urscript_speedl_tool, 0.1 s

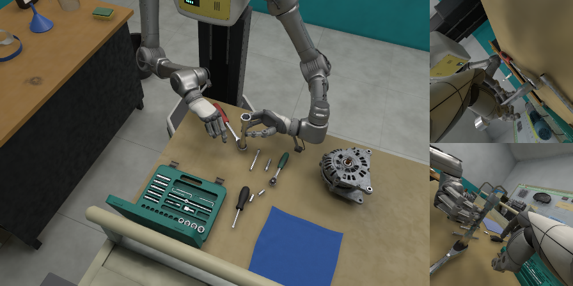R 25 901 696, 32 84 -44, 44 -55 -71, 33, tips 13 17 134, 16 85 135, 7 47 80, -11 43 71. L 121 891 714, -91 0 -41, 41 -6 -91, 8, tips 16 -38 134, 25 -63 135, 6 -62 134, -12 -60 131. Camera 993, 1 80 60, 100 -1 0

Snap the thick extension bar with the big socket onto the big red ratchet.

speedl(in_tool([0.000, 0.000, 0.000, 0.00, 0.00, 0.00]), a=5) # right
rq_move(174) # right
set_thumb([0.000, 0.000, 0.000]) # right
set_index([0.000, 0.000, 0.000]) # right
set_middle([0.000, 0.000, 0.000]) # right
set_ring([0.000, 0.000, 0.000]) # right
speedl(in_tool([-0.026, 0.003, -0.002, 0.00, 0.00, 0.00]), a=5) # left
rq_move(255) # left
set_thumb([0.000, 0.000, 0.000]) # left
set_index([0.000, 0.000, 0.000]) # left
set_middle([0.000, 0.000, 0.000]) # left
set_ring([0.000, 0.000, 0.000]) # left
